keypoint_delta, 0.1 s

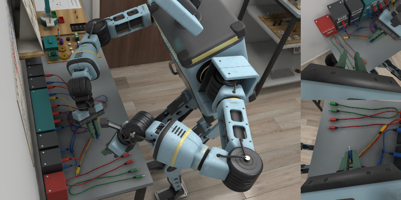R -85 1055 788, 33 87 -38, -75 -1 -67, 11. L -29 935 642, -46 87 18, 38 1 93, 23. Base. Camera 1110, 9 72 69, 99 -13 0

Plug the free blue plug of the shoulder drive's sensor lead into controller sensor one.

R500460504485500484499501501 L500500500 B500500500
